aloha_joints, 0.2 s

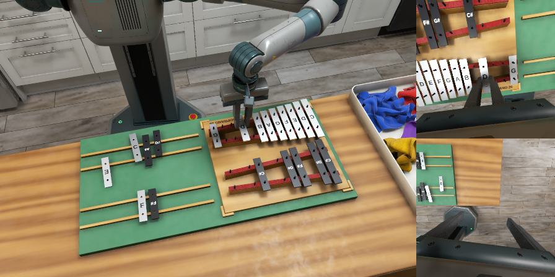R joints -16 135 28 110 132 -80 34, 480 -363 1141, 0 0 -100, 0 -100 0, 128. L joints 92 72 -92 128 90 -89 64, 451 377 882, 0 0 -100, 14 -99 0, 21. Torso joints 629. Base. Camera 1095 259 1727, -57 1 -82, 6 100 -3
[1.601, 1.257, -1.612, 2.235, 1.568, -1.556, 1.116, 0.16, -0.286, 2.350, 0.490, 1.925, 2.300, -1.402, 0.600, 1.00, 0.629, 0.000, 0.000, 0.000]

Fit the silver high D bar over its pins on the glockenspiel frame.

[1.578, 1.260, -1.620, 2.238, 1.542, -1.530, 1.125, 0.00, -0.286, 2.350, 0.490, 1.925, 2.300, -1.402, 0.600, 1.00, 0.629, 0.000, 0.000, 0.000]
